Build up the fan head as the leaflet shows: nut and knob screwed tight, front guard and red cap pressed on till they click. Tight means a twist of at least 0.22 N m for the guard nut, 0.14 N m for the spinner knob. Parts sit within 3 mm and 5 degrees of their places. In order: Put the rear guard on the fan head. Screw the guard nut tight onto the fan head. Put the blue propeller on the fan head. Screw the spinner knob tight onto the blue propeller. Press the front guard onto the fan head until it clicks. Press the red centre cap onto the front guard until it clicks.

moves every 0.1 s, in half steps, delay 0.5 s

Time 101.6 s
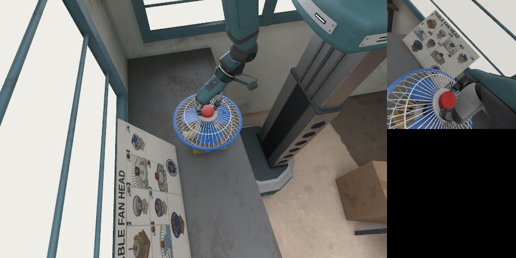C560 R504642352501600498408500462026t514518624i515573625m507545563e514503360

Rt501498500m500500506
Rt501500500i501501500m500500506
Rt501501500m500500506
R500498500m500499505
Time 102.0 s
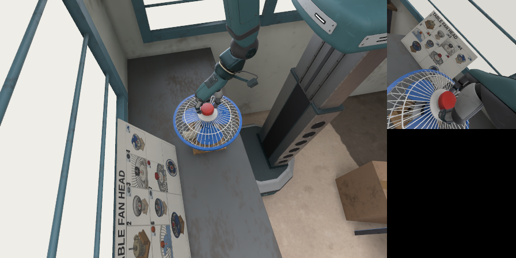C560 R504639352501600498408500462031t514515624i514577625m507545563e516499361

Rt501506500i500494500m500499504
R500500500t500512500i500488500
R500504500t500512500i500488500
R498506500t500510500i500489500
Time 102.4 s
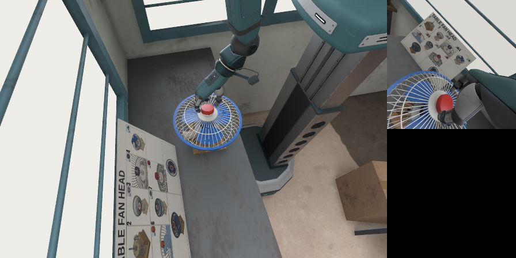C560 R504637352501600498408500462034t514513624i515580625m507545570e516497362

R498506500t500507500i500495500
R502512502t501503499i501494498
R502518502m500500498
R500524502
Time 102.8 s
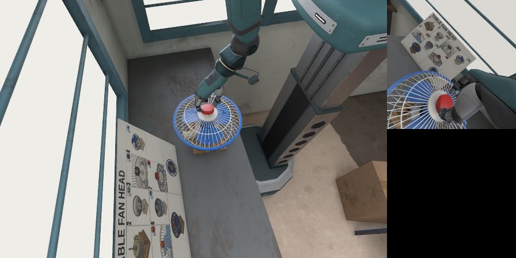C560 R504637352501600498408500462019t515523624i515570625m507544574e516497362

R500528502m500500497
R502530502
hold
hold
